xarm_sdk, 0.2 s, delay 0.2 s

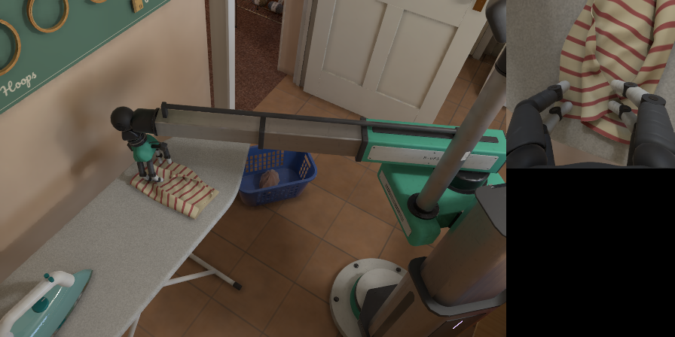R 321 915 903, -9 -30 -95, -90 43 -5, 60, tips 19 -38 147, 18 38 147, -18 35 146, -18 -38 146. Camera -599 818 2054, 60 -15 -79, -20 -98 3
arm.set_servo_cartesian([321.3, 915.5, 903.1, -176.9, -17.8, -116.4])
arm.set_gripper_position(402)
arm.move_thumb(18.6, -37.8, 146.7)
arm.move_index(18.4, 37.8, 146.6)
arm.move_middle(-18.4, 35.4, 146.3)
arm.move_ring(-18.4, -38.0, 146.2)

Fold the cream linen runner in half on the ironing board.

arm.set_servo_cartesian([299.9, 926.0, 903.2, -176.9, -17.8, -115.9])
arm.move_thumb(18.6, -37.0, 146.2)
arm.move_index(18.4, 37.4, 146.4)
arm.move_middle(-18.4, 36.7, 147.3)
arm.move_ring(-18.4, -38.2, 146.1)
